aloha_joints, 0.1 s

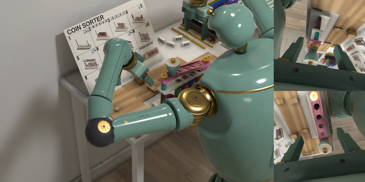R joints 135 15 -70 103 -107 138 136, 370 -27 308, 0 0 -100, -100 0 0, 76. L joints 122 80 -77 131 160 -97 -2, 374 225 219, 2 -55 -83, 100 3 0, 70. Torso joints 186. Base. Camera -605 1068 1241, 59 -49 -64, -64 -77 0
[2.128, 1.400, -1.337, 2.287, 2.784, -1.694, -0.039, 0.64, 2.348, 0.264, -1.222, 1.791, -1.876, 2.405, 2.365, 0.69, 0.186, 0.000, 0.000, 0.000]

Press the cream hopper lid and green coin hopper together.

[2.128, 1.399, -1.337, 2.287, 2.784, -1.695, -0.038, 0.64, 2.384, 0.363, -1.231, 1.829, -1.852, 2.445, 2.292, 0.69, 0.186, 0.000, 0.000, 0.000]
